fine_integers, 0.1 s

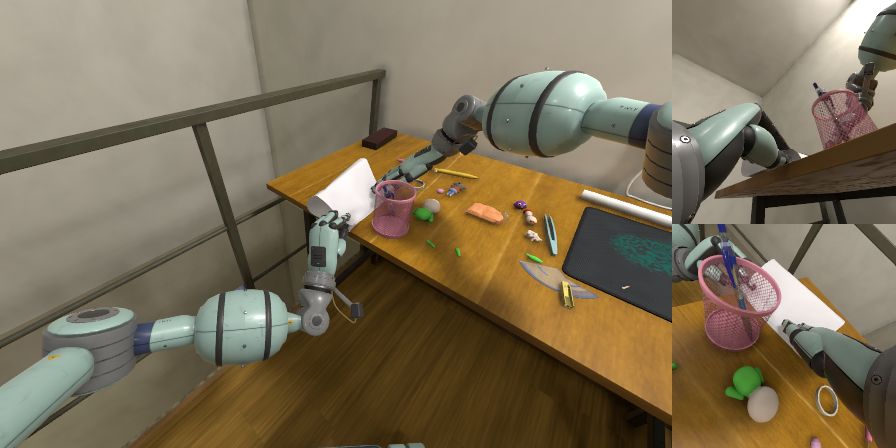R 675 -221 758, -7 -14 -99, 42 89 -16, 29, tips 55 104 74, 27 143 97, 4 153 102, -17 145 98. L 600 -47 759, 89 -45 -7, -19 -22 -96, 0, tips 13 -40 125, 17 -52 126, 6 -44 70, -10 -40 63. Camera 131 -4 1124, 78 -3 -63, -4 -100 0
67475,-22108,75829,-6797,-30196,2395,2936,5518,10401,7401,2668,14333,9680,426,15343,10210,-1739,14479,9761,60005,-4659,75886,-12655,15129,-16863,0,1262,-3988,12529,1715,-5188,12581,620,-4395,6985,-1015,-4046,6282

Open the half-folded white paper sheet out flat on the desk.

67605,-22108,74598,-6803,-30209,2389,2935,5610,10362,7402,2689,14300,9713,428,15353,10198,-1726,14394,9845,60104,-4710,75744,-12626,15112,-16869,0,1512,-4475,12447,1712,-4666,12470,616,-4395,7064,-1017,-4045,6319
